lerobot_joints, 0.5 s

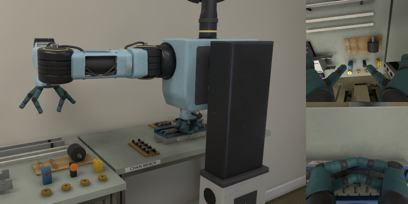R joints 58 50 -91 129 57 -83 -9, 312 -135 27, 1 0 -100, 0 100 0, 0, tips 19 -4 108, 19 5 109, -19 4 108, -19 -6 108. L joints 89 96 -82 108 -88 97 -83, 371 474 221, 0 0 -100, -11 -99 0, 112, tips 19 92 115, 19 -92 115, -19 -32 131, -19 31 132. Torso joints 765. Base. Camera -739 709 483, 83 -51 -22, -52 -85 1
{"right_j1.pos": 58.0, "right_j2.pos": 50.1, "right_j3.pos": -91.2, "right_j4.pos": 128.6, "right_j5.pos": 57.1, "right_j6.pos": -82.9, "right_j7.pos": -9.3, "right_grip.pos": 0, "right_thumb_x.pos": 18.6, "right_thumb_y.pos": -4.5, "right_thumb_z.pos": 108.2, "right_index_x.pos": 18.6, "right_index_y.pos": 5.3, "right_index_z.pos": 108.7, "right_middle_x.pos": -18.6, "right_middle_y.pos": 4.3, "right_middle_z.pos": 108.1, "right_ring_x.pos": -18.6, "right_ring_y.pos": -5.6, "right_ring_z.pos": 108.0, "left_j1.pos": 88.8, "left_j2.pos": 95.8, "left_j3.pos": -82.1, "left_j4.pos": 108.4, "left_j5.pos": -87.8, "left_j6.pos": 96.5, "left_j7.pos": -83.4, "left_grip.pos": 100, "left_thumb_x.pos": 18.6, "left_thumb_y.pos": 92.3, "left_thumb_z.pos": 114.7, "left_index_x.pos": 18.6, "left_index_y.pos": -91.6, "left_index_z.pos": 115.0, "left_middle_x.pos": -18.6, "left_middle_y.pos": -32.3, "left_middle_z.pos": 131.2, "left_ring_x.pos": -18.6, "left_ring_y.pos": 31.2, "left_ring_z.pos": 131.5, "t1.pos": 765.4, "forward.pos": 0.0, "left.pos": 0.0, "turn_left.pos": 0.0}

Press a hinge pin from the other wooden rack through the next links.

{"right_j1.pos": 57.8, "right_j2.pos": 50.9, "right_j3.pos": -91.7, "right_j4.pos": 131.3, "right_j5.pos": 56.6, "right_j6.pos": -83.6, "right_j7.pos": -7.4, "right_grip.pos": 0, "right_thumb_x.pos": 18.6, "right_thumb_y.pos": 4.5, "right_thumb_z.pos": 101.0, "right_index_x.pos": 18.6, "right_index_y.pos": -8.5, "right_index_z.pos": 96.3, "right_middle_x.pos": -18.6, "right_middle_y.pos": -9.3, "right_middle_z.pos": 95.9, "right_ring_x.pos": -18.6, "right_ring_y.pos": 8.2, "right_ring_z.pos": 95.9, "left_j1.pos": 88.9, "left_j2.pos": 96.0, "left_j3.pos": -82.1, "left_j4.pos": 108.5, "left_j5.pos": -87.8, "left_j6.pos": 96.5, "left_j7.pos": -83.4, "left_grip.pos": 100, "left_thumb_x.pos": 18.6, "left_thumb_y.pos": 92.0, "left_thumb_z.pos": 114.7, "left_index_x.pos": 18.6, "left_index_y.pos": -91.4, "left_index_z.pos": 114.9, "left_middle_x.pos": -18.6, "left_middle_y.pos": -32.4, "left_middle_z.pos": 131.1, "left_ring_x.pos": -18.6, "left_ring_y.pos": 31.3, "left_ring_z.pos": 131.5, "t1.pos": 765.4, "forward.pos": 0.2, "left.pos": 0.0, "turn_left.pos": 0.0}
